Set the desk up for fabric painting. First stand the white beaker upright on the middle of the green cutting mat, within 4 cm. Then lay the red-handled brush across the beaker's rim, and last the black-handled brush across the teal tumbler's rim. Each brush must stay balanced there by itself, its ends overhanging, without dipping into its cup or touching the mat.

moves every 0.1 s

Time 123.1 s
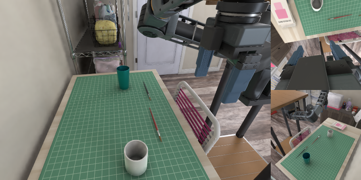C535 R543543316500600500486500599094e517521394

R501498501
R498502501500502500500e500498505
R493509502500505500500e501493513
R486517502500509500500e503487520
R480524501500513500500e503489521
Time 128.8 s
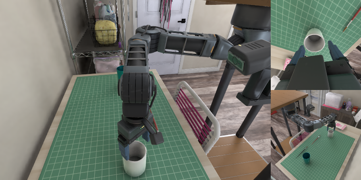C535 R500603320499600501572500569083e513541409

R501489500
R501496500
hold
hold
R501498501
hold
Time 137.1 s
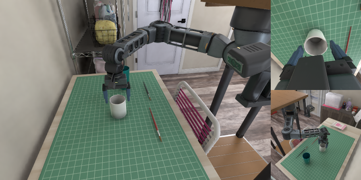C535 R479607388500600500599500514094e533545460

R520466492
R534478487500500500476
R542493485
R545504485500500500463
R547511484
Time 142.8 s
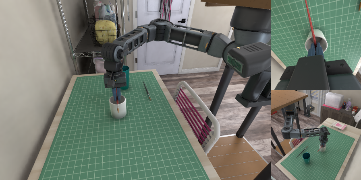C535 R478607388500600500599500514008e533543459

hold
hold
R501499499500500500516
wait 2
R502499500
hold
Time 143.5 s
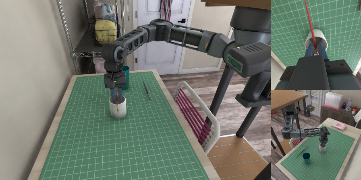C535 R478608388500600501599500515024e533543459

hold
hold
hold
R501489500
R503479502
R511475511
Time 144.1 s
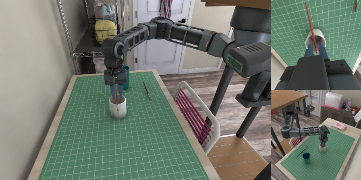C535 R479602389500600501599500515024e533540460

R519479522500500500505
R526492532
R531506540500500500504e533507539
R532514541
R531515541
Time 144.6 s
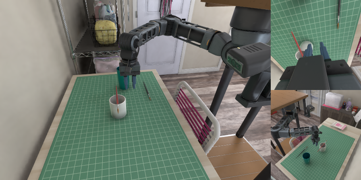C535 R495603408499600500599500515029e549540476

R529516542
R529518543
R530517542500500499503
R531516541500500499504
R530517539
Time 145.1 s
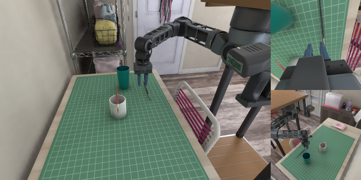C535 R512613431500600500599500515030e573545492

R526517535
R518515524
R511512513
R505506506
hold
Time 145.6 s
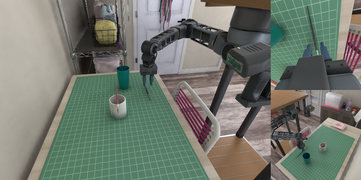C535 R519620440500600500599500515032e587549497

hold
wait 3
R501499498
hold
hold
hold
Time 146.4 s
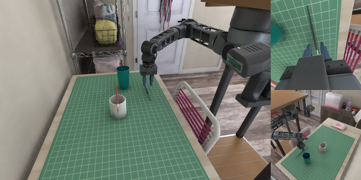C535 R519620440500600500599499515032e587549497

R501505498
R500512497500500501494
R499517498
R499519498500500500492
R500516498
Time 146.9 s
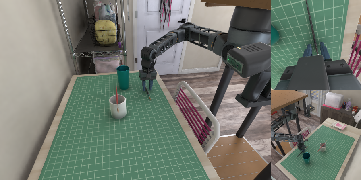C535 R518629438500600500599500515026e585554497

R501509499
R502503499
hold
hold
R500498500500500500476
hold
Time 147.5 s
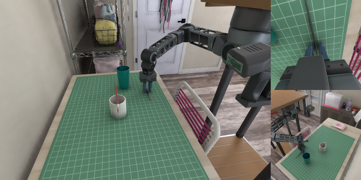C535 R518631438500600500599500515024e585556496

hold
hold
hold
hold
R501497500
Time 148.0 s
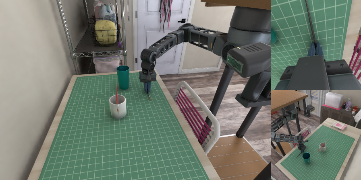C535 R518631438500600500599500515008e585556496

R501490500
R501482499e500493500
R501474499
R501469499
R501472500
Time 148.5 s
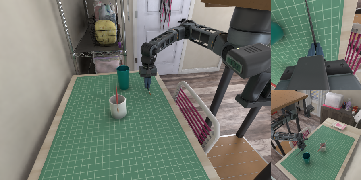C535 R518621438500600500599500515008e586550497

R501479500
R501488499
hold
hold
hold
hold
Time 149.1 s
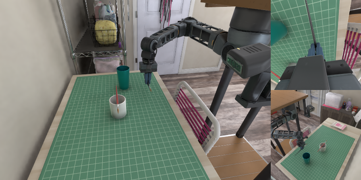C535 R518615438500600500599500515008e586546497

R499489501
R494479503
R483471506
R471465508
R464463509
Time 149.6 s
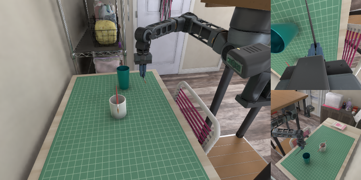C535 R509602442501600500599499515008e583540495

R462463510
R460466511
R459471512
R459484512
R461497512
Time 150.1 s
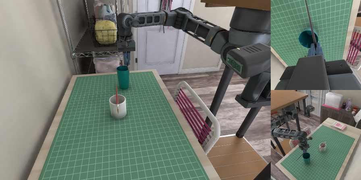C535 R486588449501600500599499515008e569533488

R475512508
R489520503
R497517501
R500509500
R501503499
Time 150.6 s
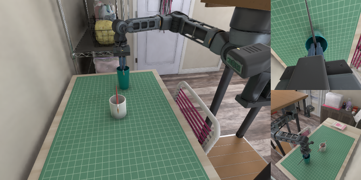C535 R481596451500600500599500515008e564538486

hold
hold
R501500500500500500514
hold
hold
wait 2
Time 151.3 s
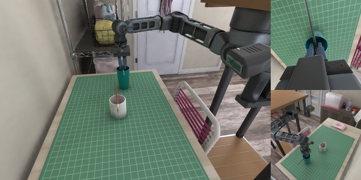C535 R481597451500600500599500515021e563538486

hold
hold
hold
R502494500
R502487500
R503477500500500500517
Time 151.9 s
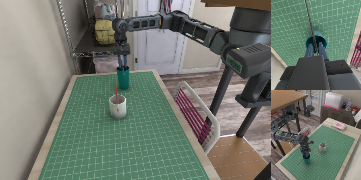C535 R481593451500600500599500515022e564537486

R506467499
R512462497500500500540
R520462493500500500540
R525464491500500500540
R525467490500499500540
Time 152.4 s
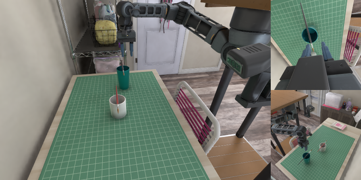C535 R490574448500600501599500515043e570526486

R520473492500500500540
R514481495500500500540
R509489497499500500537
hold
hold
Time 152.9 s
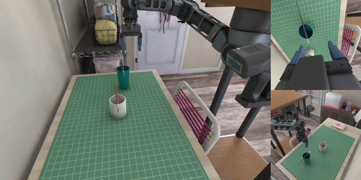C535 R495567446500600500599500515087e574521487

hold
hold
hold
hold
hold
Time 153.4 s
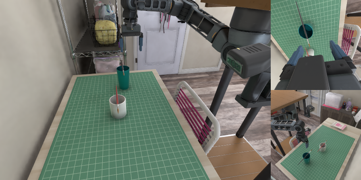C535 R495567446500600500599500515094e574522487

hold
hold
hold
hold
hold
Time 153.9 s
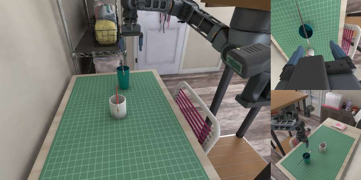C535 R495567446500600500599500515094e574522487

done
